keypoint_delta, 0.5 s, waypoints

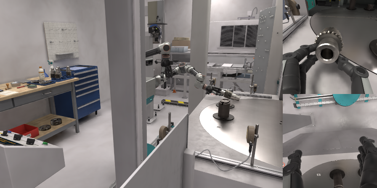R 185 326 1646, 0 100 0, 47 0 88, 126, tips 0 -75 145, 23 74 147, 0 74 147, -23 74 147. L 751 562 1940, 83 34 -43, -47 4 -88, 24, tips 0 17 145, 23 -34 147, 0 -26 150, -23 -99 132. Base. Camera 608, -1 27 96, 100 2 0

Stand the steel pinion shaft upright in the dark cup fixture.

R498500500500499500500499500 L499502499491499485508497516t500511500i500496500m500495499r500500500 B500500500
